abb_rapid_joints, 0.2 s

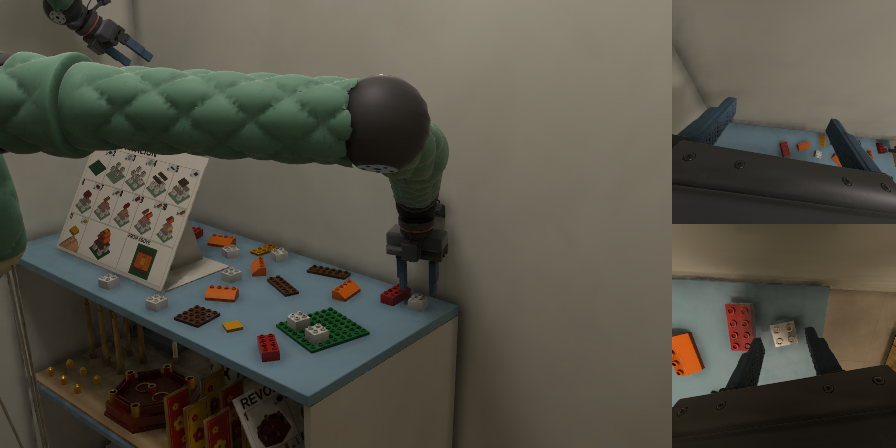R joints 91 61 -116 97 -96 59 -160, 778 -457 49, 12 4 -99, 32 -95 0, 50. L joints 152 -14 146 130 114 52 67, 705 380 440, 75 -18 -64, -8 -98 18, 110. Torso joints 692. Base. Camera -312 -1281 643, 68 66 -32, 69 -72 -1
T_ROB_R: MoveAbsJ [91.2,61.5,-115.7,97.5,-96.0,58.6,-160.4], vmax, fine, tool0;
T_ROB_R: g_MoveTo 50.4;
T_ROB_L: MoveAbsJ [152.0,-14.2,146.2,129.8,113.6,52.0,66.7], vmax, fine, tool0;
T_ROB_L: g_MoveTo 110.0;
Set_torso [691.5];
Set_base [0.0,0.0,0.0];

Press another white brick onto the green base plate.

T_ROB_R: MoveAbsJ [90.0,60.9,-115.9,96.6,-96.5,57.3,-160.0], vmax, fine, tool0;
T_ROB_L: MoveAbsJ [152.1,-14.2,146.2,129.8,113.6,52.0,66.7], vmax, fine, tool0;
Set_base [0.1,0.0,0.0];
